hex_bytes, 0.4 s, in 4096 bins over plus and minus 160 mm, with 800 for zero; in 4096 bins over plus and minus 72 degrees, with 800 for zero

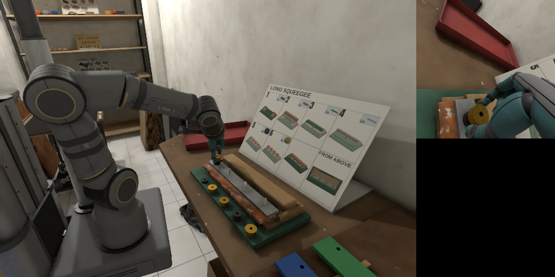R 13 350 644, 0 100 0, 36 0 93, 21, tips 13 16 104, 13 62 105, 5 36 62. Base. Camera 1280, -2 40 91, 100 5 0

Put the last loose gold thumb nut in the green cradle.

7FE80680A8008007C9DA78028428018027AA802800800800800800800
